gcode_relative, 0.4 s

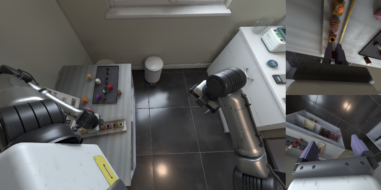R 492 18 382, 0 0 -100, 0 -100 0, 94. L 66 310 111, 0 0 -100, 52 85 0, 12. Base. Camera 198 44 857, 26 30 -92, 76 -65 0

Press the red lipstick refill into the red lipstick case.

T2 G91 G1 X-0.8 Y-1.3 Z-8.7 A0.0 B0.0 C0.0 S8.3
